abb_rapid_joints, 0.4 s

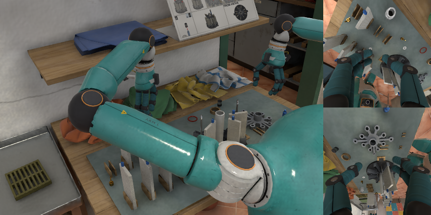R joints 98 94 -48 117 117 -90 -128, 428 -251 188, 0 26 -97, -100 0 0, 69, tips 0 -44 146, 12 42 147, -12 43 146. L joints 134 77 -82 102 -66 98 3, 484 216 233, 0 0 -100, 60 -80 0, 22, tips 0 20 146, 12 -19 146, -12 -19 147. Torso joints 381. Base. Camera -257 574 753, 74 -41 -53, -51 -86 -6
T_ROB_R: MoveAbsJ [98.1,93.5,-48.5,116.8,117.5,-90.0,-127.5], vmax, fine, tool0;
T_ROB_R: g_MoveTo 69.0;
T_ROB_R: Set_thumb [0.0,-43.5,145.6];
T_ROB_R: Set_index [11.5,42.5,146.7];
T_ROB_R: Set_middle [-11.5,42.8,146.4];
T_ROB_L: MoveAbsJ [134.0,76.6,-82.3,102.1,-65.7,98.1,2.7], vmax, fine, tool0;
T_ROB_L: g_MoveTo 22.0;
T_ROB_L: Set_thumb [0.0,20.1,145.6];
T_ROB_L: Set_index [11.5,-18.7,146.5];
T_ROB_L: Set_middle [-11.5,-19.4,147.1];
Set_torso [381.0];
Set_base [0.0,0.0,0.0];

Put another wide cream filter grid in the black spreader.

T_ROB_R: MoveAbsJ [97.8,93.5,-48.6,116.8,117.3,-89.8,-127.6], vmax, fine, tool0;
T_ROB_R: g_MoveTo 69.6;
T_ROB_R: Set_thumb [0.0,-43.8,145.6];
T_ROB_R: Set_index [11.5,43.1,146.7];
T_ROB_L: MoveAbsJ [129.7,78.9,-80.7,97.7,-69.2,99.3,-21.4], vmax, fine, tool0;
T_ROB_L: g_MoveTo 22.5;
T_ROB_L: Set_thumb [0.0,20.0,145.6];
T_ROB_L: Set_index [11.5,-18.8,146.4];
T_ROB_L: Set_middle [-11.5,-19.5,147.0];
Set_torso [382.2];
